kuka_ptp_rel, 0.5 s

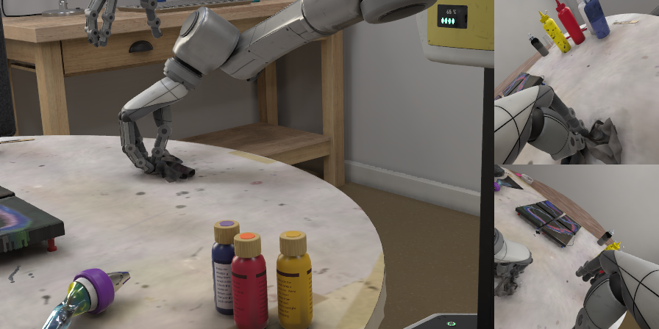R joints 19 88 -5 129 71 -74 47, 548 -439 213, 0 0 -100, 100 0 0, 104, tips 9 -10 133, 25 112 135, 7 113 135, -11 113 131. L joints 90 2 -95 75 51 -55 81, 619 -288 17, 0 0 -100, -87 50 0, 0, tips 17 -43 134, 26 -55 136, 5 -53 136, -11 -52 131. Torso joints 589. Camera 1280 832 357, -59 -76 -26, -78 62 -5

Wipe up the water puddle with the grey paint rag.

L: PTP_REL {A1 0.24, A2 -2.73, A3 0.47, A4 -1.85, A5 0.11, A6 -0.93, A7 0.42}
L: GRIP(0.2)
